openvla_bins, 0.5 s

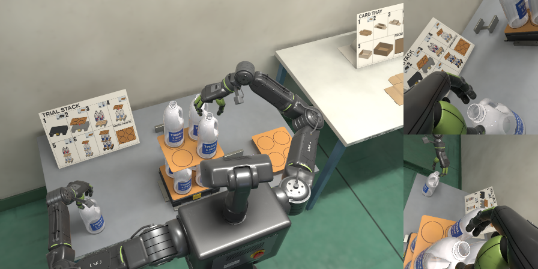R 30 -84 1484, -6 61 79, -100 -6 -2, 52, tips 15 13 124, 24 80 125, 7 81 125, -10 41 65, -21 39 59. L -469 265 1593, -4 61 79, -22 77 -60, 44, tips 15 -17 124, 24 -76 125, 6 -76 125, -10 -40 66, -21 -39 60. Base. Camera 1684, 4 -61 -79

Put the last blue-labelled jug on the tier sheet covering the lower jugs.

129 124 123 128 128 128 137 128 128 128 128 128 128 128 128 128 128 127 128 128 128 128 127 132 133 128 128 128 43 128 119 128 128 137 128 128 137 128 128 128 129 128 127 128 128 128 128
